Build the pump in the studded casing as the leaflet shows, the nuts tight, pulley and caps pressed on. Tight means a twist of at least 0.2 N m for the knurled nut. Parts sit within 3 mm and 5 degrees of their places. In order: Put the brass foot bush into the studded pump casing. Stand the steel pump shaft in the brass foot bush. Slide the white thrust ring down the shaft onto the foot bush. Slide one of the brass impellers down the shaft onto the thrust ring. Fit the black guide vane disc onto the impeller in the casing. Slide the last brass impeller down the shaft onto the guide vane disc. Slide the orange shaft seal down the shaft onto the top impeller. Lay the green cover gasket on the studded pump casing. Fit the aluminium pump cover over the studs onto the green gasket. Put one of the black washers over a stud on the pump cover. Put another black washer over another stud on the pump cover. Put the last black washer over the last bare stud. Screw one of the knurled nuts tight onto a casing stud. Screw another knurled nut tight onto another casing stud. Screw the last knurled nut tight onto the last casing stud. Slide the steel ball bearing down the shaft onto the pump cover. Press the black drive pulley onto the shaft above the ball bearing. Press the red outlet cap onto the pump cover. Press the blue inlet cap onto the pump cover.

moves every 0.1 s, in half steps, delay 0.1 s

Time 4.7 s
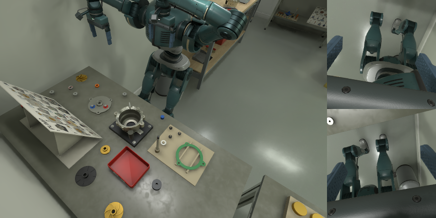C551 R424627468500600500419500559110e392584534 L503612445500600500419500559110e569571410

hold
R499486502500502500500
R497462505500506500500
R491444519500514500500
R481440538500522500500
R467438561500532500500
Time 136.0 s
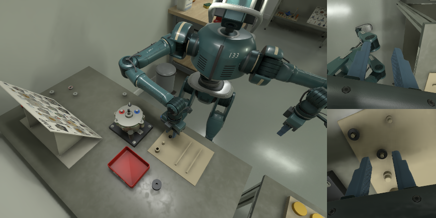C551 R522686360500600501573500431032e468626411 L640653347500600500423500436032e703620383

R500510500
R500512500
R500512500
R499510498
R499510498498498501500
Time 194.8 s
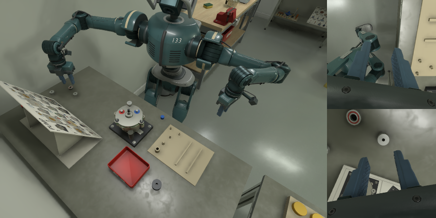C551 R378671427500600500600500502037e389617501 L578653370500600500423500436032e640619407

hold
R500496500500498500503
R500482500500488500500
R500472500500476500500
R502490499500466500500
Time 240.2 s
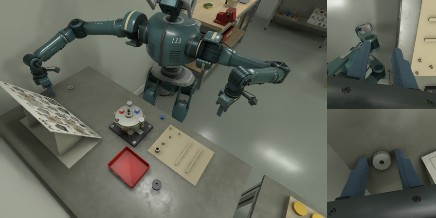C551 R344693429500600500563500422041e387622488 L578653370500600500423500436032e640619407

hold
hold
R500500500500500500460
hold
hold
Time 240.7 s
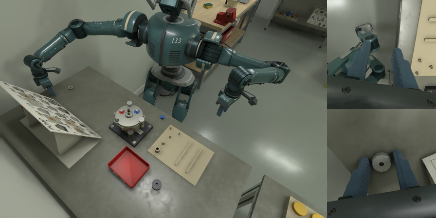C551 R344695429500600500563500422027e387623488 L578653370500600500423500436032e640619407

hold
hold
hold
R500470500
R502436499500494500500
R511404493498474501500
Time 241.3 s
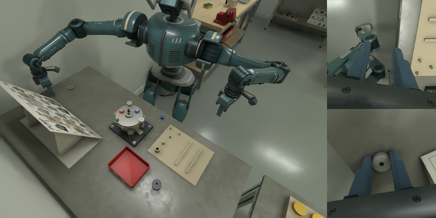C551 R344688429500600500564500423026e387621489 L578653370500600500423500436032e640619407

R525392485500448500500
R552402470500430500500
R574424453502418499500
R588448443502410499500
R592468442500408500500e496490476
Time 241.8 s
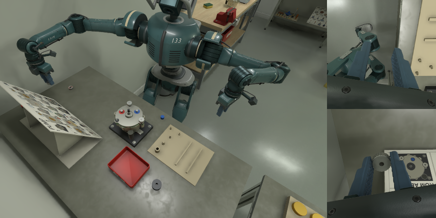C551 R359666420499600500597501476026e387616489 L578653370500600500423500436032e640619407

R592482442500406500500e498490476
R591486445500406500500
R587488446501406498500
R584488449501406498500
R580488452500408500500
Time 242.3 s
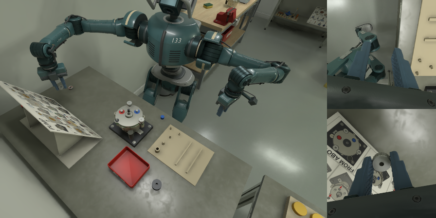C551 R382662406500600500582500558026e387615480 L578653370500600500423500436032e640619407

R580486452500406500500
R578488452500406500500
R578488450500404500500e506494445
R578488450500406500500e513488441
R580488452500406500500
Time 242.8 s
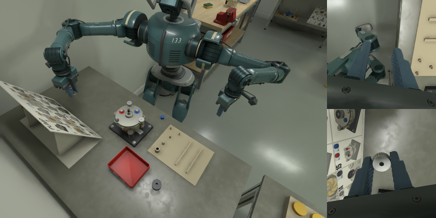C551 R403659393499600500509500600026e388614466 L578653370500600500423500436032e640619407

R580488452500408500500
R580486450500406500500
R582486449500406500500
R586486448500406500500
R589486445500406500500
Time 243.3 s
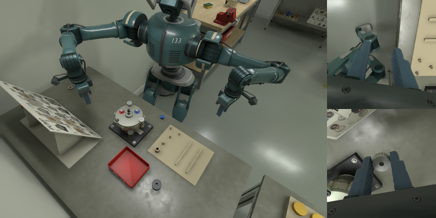C551 R423656382500600500437500577026e393613452 L578653370500600500423500436032e640619407

R593486444500408500500
R600486440500408500500
R603486437500410500500
R596490441500422500500
R580498452500440500500
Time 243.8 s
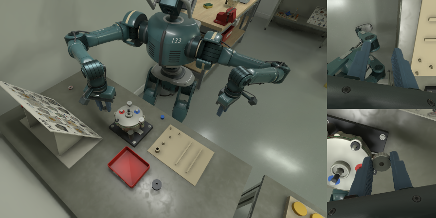C551 R448652366500600500400500505026e407611431 L578653370500600500423500436032e640619407

R551518468498458501500
R526532483498472501500
R507528494500486500500
hold
hold
